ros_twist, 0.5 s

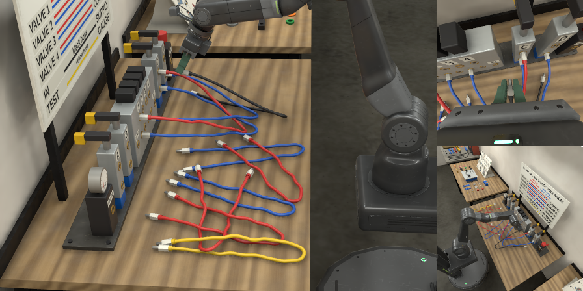R 675 -146 164, 46 -5 -89, -11 -99 0, 13. Base. Camera 302 1563 1025, 13 -83 -54, -99 -13 -5

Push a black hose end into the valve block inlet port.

twist: {linear: {x: -0.005, y: -0.149, z: -0.080}, angular: {x: 0.00, y: 0.01, z: -0.37}}
gripper: {position: 0.000}
cmd_vel: {linear: {x: 0.000, y: 0.000}, angular: {z: 0.000}}
